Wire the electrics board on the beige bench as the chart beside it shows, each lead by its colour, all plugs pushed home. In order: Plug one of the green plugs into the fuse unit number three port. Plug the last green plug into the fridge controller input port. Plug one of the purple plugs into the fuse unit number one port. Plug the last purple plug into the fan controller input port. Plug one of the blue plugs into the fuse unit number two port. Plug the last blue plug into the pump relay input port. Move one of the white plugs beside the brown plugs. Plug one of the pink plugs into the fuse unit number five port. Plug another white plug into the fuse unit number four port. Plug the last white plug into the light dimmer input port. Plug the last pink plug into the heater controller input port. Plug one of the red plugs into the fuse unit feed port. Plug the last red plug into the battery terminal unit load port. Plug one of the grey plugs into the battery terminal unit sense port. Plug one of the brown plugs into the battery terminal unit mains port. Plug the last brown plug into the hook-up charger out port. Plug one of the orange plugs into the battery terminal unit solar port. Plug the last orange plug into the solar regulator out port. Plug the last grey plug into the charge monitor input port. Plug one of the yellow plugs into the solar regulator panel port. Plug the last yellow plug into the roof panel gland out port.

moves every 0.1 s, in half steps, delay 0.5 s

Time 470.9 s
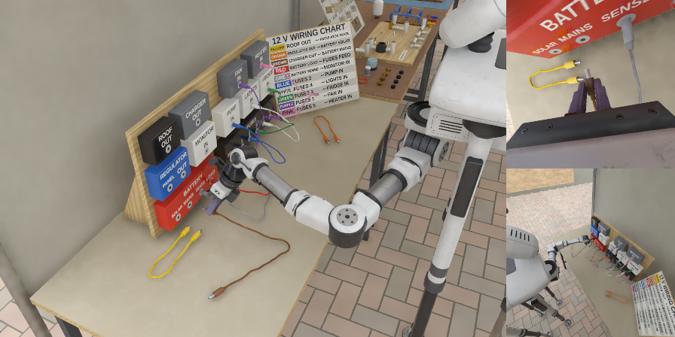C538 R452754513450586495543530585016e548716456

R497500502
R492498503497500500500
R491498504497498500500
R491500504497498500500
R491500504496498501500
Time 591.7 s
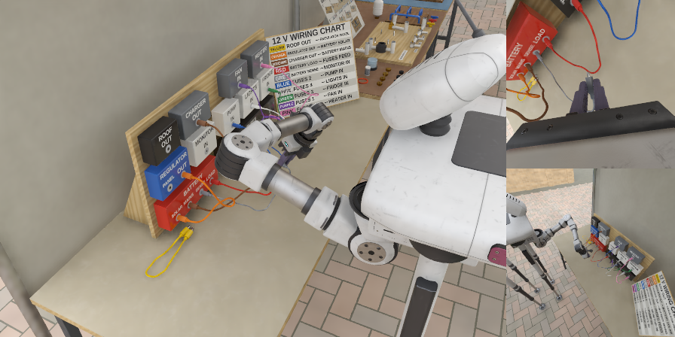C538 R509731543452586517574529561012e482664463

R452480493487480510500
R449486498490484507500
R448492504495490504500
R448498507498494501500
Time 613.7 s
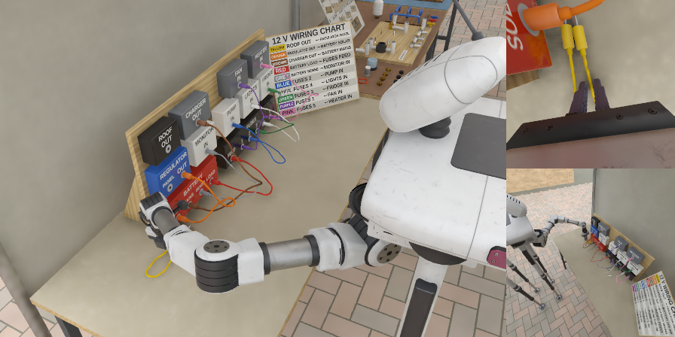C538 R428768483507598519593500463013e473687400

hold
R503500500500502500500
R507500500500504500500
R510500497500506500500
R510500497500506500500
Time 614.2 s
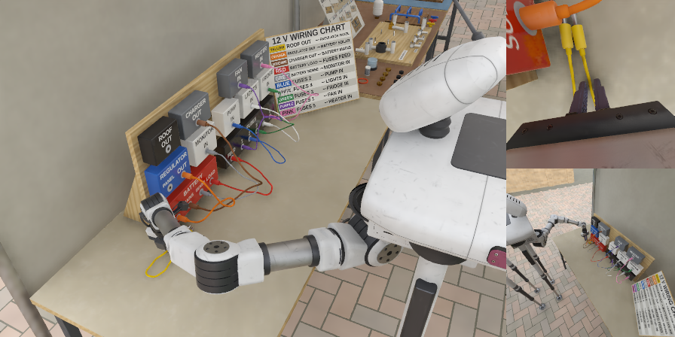C538 R428768483507598519593500463013e473687400

R510500497500506500500
R510500497500508500500
R510500497500508500500
R512500499500506500500
R512500499500506500500
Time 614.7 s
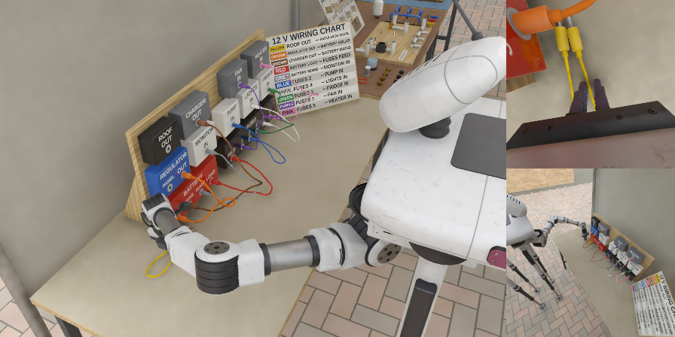C538 R430768483508598519591500459013e473687399

R512500499500506500500
R512500499499506498500
R510498497500506500500
R510498497500506500500
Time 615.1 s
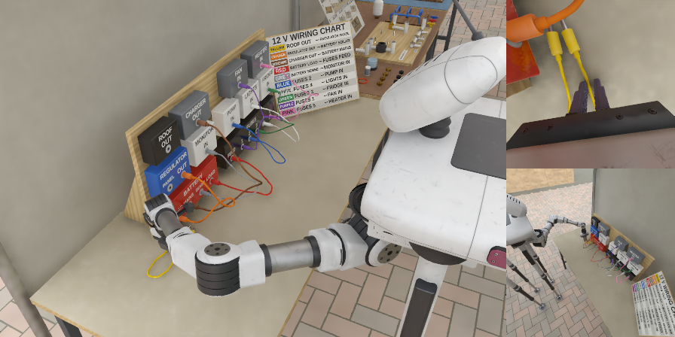C538 R432768482509598519589500455013e473687398

R510500497500506500500
R512500499500506500500
R510500497500506500500
R509500498500506500500
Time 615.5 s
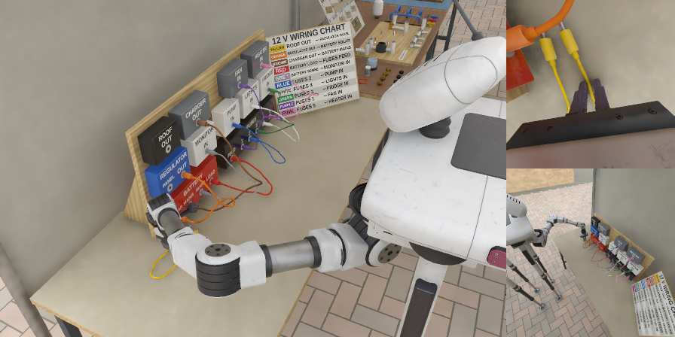C538 R434768482510598518587500451013e474686397

R504500499
hold
hold
hold
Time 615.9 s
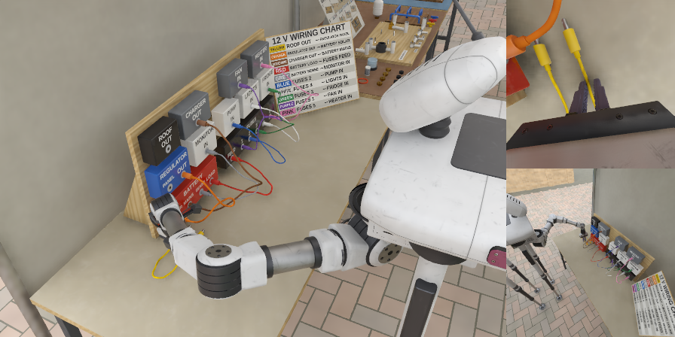C538 R437768482511598517585500447013e474686396

R501498502502500499505
R501494504503498498500
R500492507505496496510
R502492509505496496500
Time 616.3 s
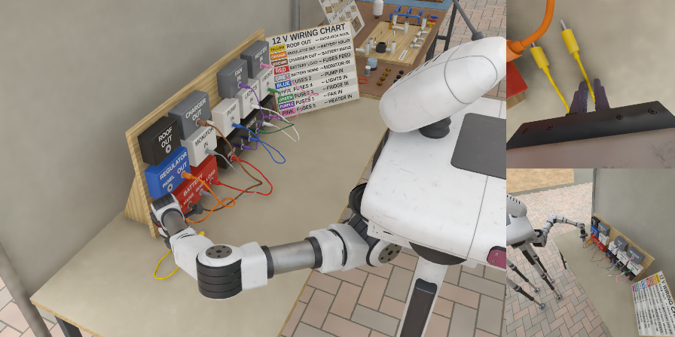C538 R437768481511598517584500445013e474686396

R503492508505496496500
R503490508506496495500
R503490508506498495505
R503494510506498498500
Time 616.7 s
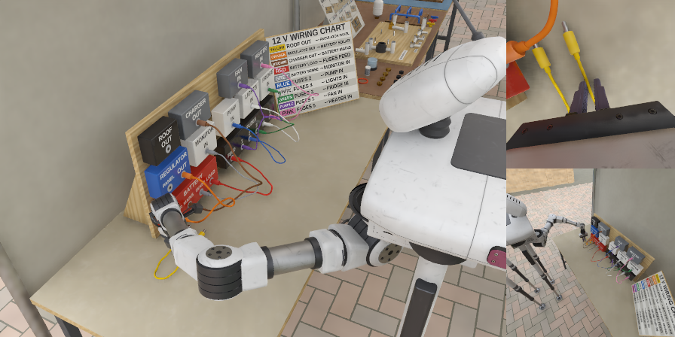C538 R437767482512597519584500446013e474686395

R504494512506496498500
R504494512506496495500
R504494509506498495500
R504496509506498498500
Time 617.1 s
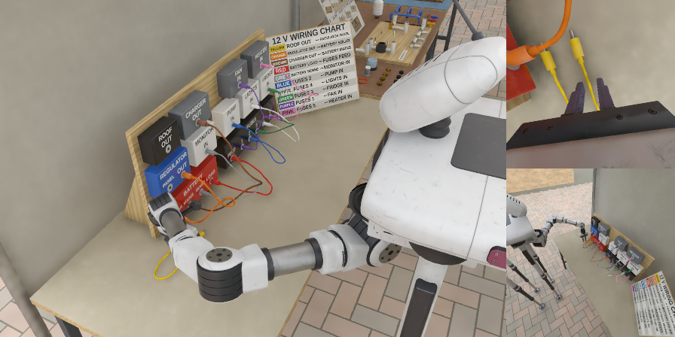C538 R438765484515596523586499449028e475687395

R504496512506498498500
R504496512505498496500
R504496512505498496500
R506496511508498497500
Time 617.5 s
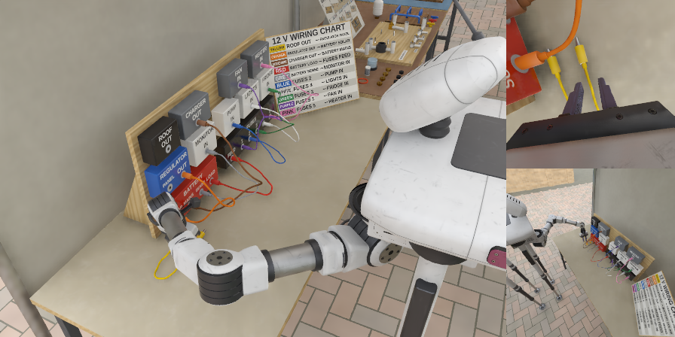C538 R439764486516595528587499450028e475688394

R506494511508498497500
R506494511505498496500
R507496512505496496500
R507496512508496497500
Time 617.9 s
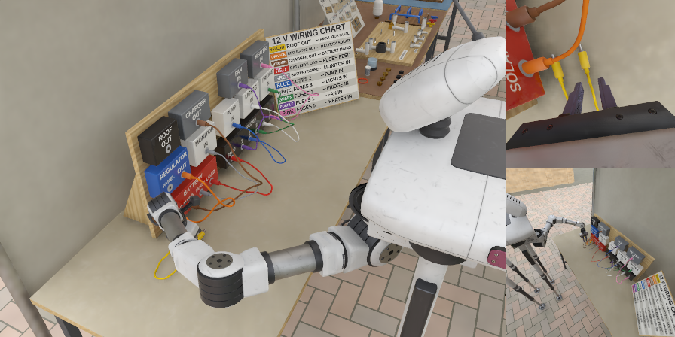C538 R440763488518593532588500452028e475689394

R506496511508498497500
R503496508
hold
hold
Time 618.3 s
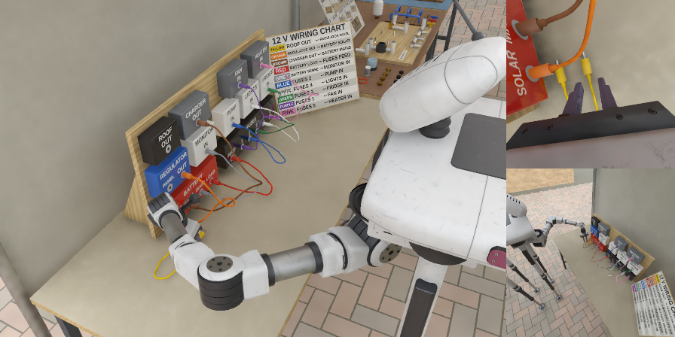C538 R441762491520591536588500453028e475691393

hold
R501502502502498499500
R503502508
R506502511
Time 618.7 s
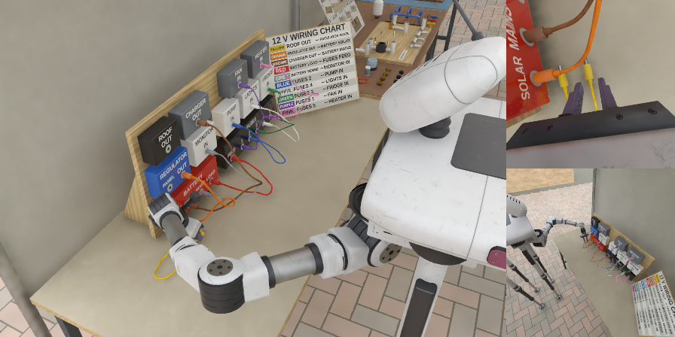C538 R442761493521589540589500454028e475692392

R504504512
R504504512
R504504509502500499500
R504502509
R503502510
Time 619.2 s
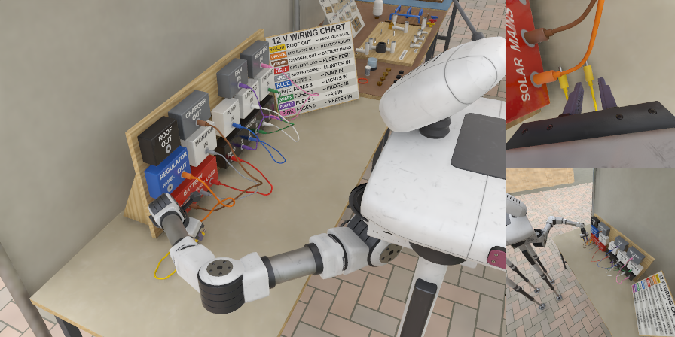C538 R443761494521589541589500455028e475693393

R504502512501498502500
R504504509
R503504508502500499500
R502506506
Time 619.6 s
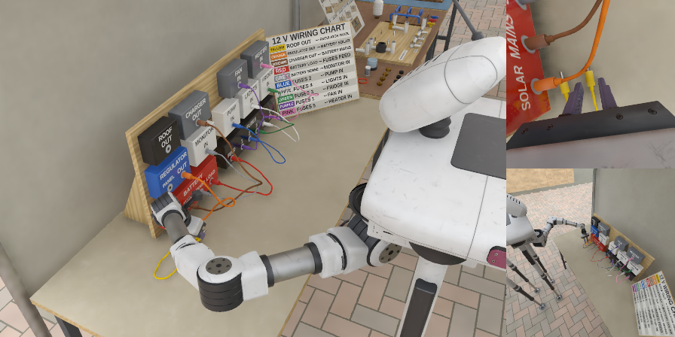C538 R443762496521589541589499455028e474693394

R501510504
R500512503
R500512500
R500512500
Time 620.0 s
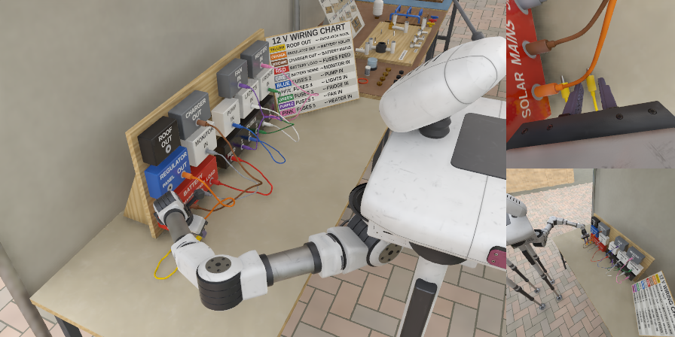C538 R444763498521588542590500456028e474693395

R500510500
hold
R500502500
R500502500
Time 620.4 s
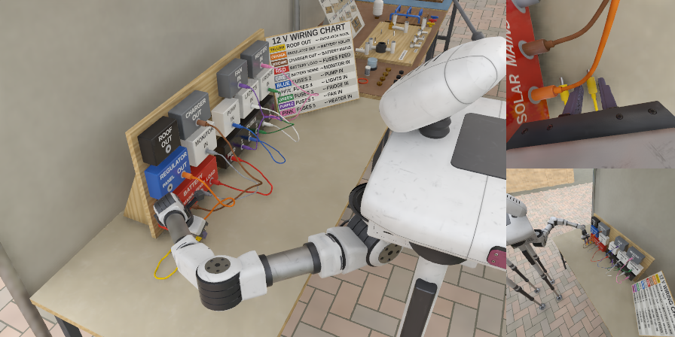C538 R444765499521588542590500456028e474695396

hold
R500502500
R500502500
R500502500
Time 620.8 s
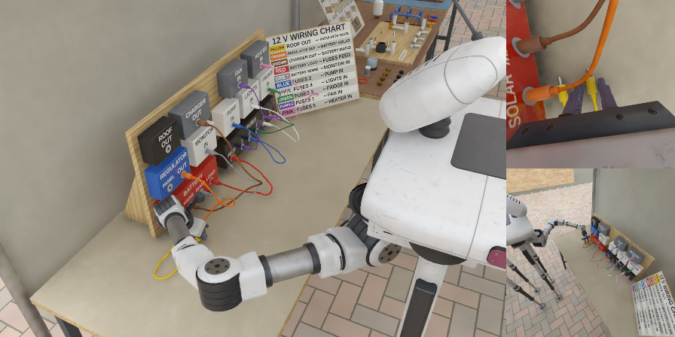C538 R444766499521588542590500456028e473696396

R500502500
R500502500
R500502500
R500502500
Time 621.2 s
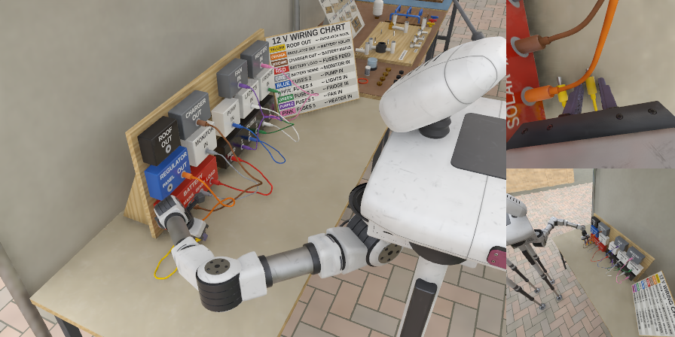C538 R444767499521588542590500456028e473696396

R500502500
R500502500
R500502500
R500502500
